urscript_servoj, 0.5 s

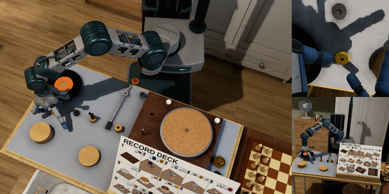R joints 22 44 45 79 0 56 -15, 405 -491 807, 0 0 -100, 63 -78 0, 45, tips 0 -32 137, 123 0 139, 0 32 140, -123 0 139. Torso joints 527. Base. Camera 950 -46 2053, -45 -2 -89, -7 100 1
servoj([0.3838, 0.7667, 0.7883, 1.3746, 0.0043, 0.9791, -0.2604])
rq_move(183)
set_thumb([0.000, -0.032, 0.137])
set_index([0.123, 0.000, 0.139])
set_middle([0.000, 0.032, 0.140])
set_ring([-0.123, 0.000, 0.139])
set_torso([0.527])
set_base([0.000, 0.000, 0.0000])

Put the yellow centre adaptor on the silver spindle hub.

servoj([0.3820, 0.7665, 0.8126, 1.3789, 0.0044, 0.9463, -0.2576])
rq_move(190)
set_thumb([0.000, -0.031, 0.128])
set_index([0.124, 0.000, 0.138])
set_middle([0.000, 0.031, 0.128])
set_ring([-0.124, 0.000, 0.138])
set_base([0.000, 0.000, 0.0003])
